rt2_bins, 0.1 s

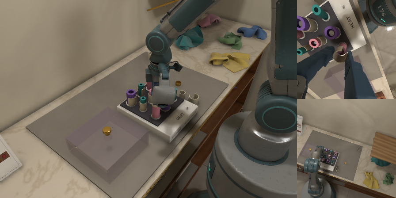R 406 -39 156, 1 0 -100, -43 90 0, 35. Camera 239 601 727, 23 -73 -65, -95 -31 1

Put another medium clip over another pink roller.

0 128 127 125 128 128 128 185
